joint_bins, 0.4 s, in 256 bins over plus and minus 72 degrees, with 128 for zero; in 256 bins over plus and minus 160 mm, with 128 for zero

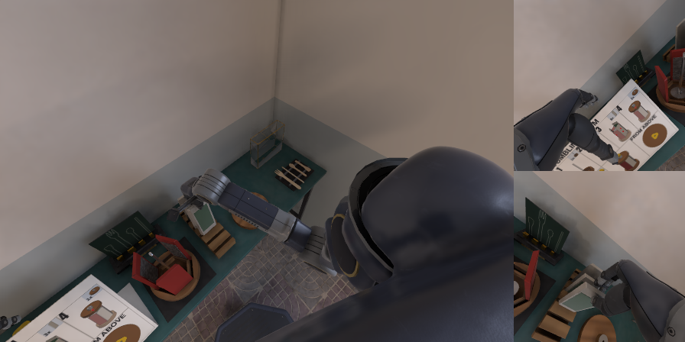R joints 30 18 -58 97 3 -71 20, 492 -77 255, 0 0 -100, 98 20 0, 5, tips 15 34 124, 24 55 126, 6 55 125, -10 40 58, -21 40 52. L joints 18 3 31 125 26 -101 -38, 341 359 345, 0 0 -100, -100 -1 0, 96, tips 15 12 123, 21 -106 124, 4 -106 125, -13 -107 122, -28 -104 102. Torso joints 792. Base. Camera 94 -42 886, 50 -34 -79, -56 -83 0

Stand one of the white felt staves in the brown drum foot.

100 142 129 116 120 122 162 0 128 128 128 128 128 128 128 128 128 128 129 128 128 129 127 128 128 128 128 128 128 128 255 128 128 128 128 128 128 128 128 128 128 128 128 128 128 128 128 128 128 128
